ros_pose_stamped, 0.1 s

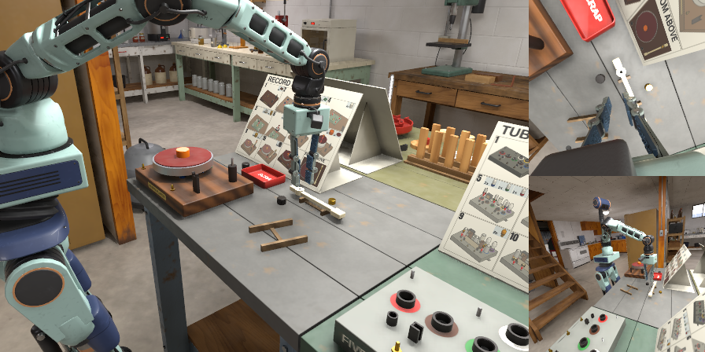R 566 -272 90, -1 1 -100, 98 -20 -1, 28. Base. Camera -61 -929 487, 56 73 -40, 79 -61 0
pose: {position: {x: 0.5657, y: -0.2719, z: 0.0904}, orientation: {x: -0.776, y: -0.631, z: 0.001, w: 0.006}}
gripper: {position: 0.0280}
base: {forward: 0.0000, left: 0.0000, turn_left: 0.000}

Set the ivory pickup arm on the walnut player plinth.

pose: {position: {x: 0.5920, y: -0.2747, z: 0.0731}, orientation: {x: -0.721, y: -0.693, z: 0.000, w: 0.002}}
base: {forward: 0.0000, left: 0.0002, turn_left: 0.000}
